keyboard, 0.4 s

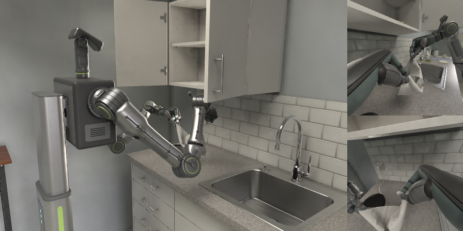R 162 336 1555, -27 74 61, 83 -14 53, 0, tips 15 48 148, 20 64 149, 8 53 79, -12 50 70, -26 48 64. L 23 381 1647, 37 66 -65, -87 49 0, 0, tips 13 -49 149, 19 -63 150, 8 -53 74, -12 -51 67, -26 -49 61. Camera 1530, 0 20 98, 100 0 0

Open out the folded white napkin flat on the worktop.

R> a6 f33 s1 q7 index 0 1 1 ring 0 0 1 little 1 0 1 L> a1 r44 s3 i12 e9 l5
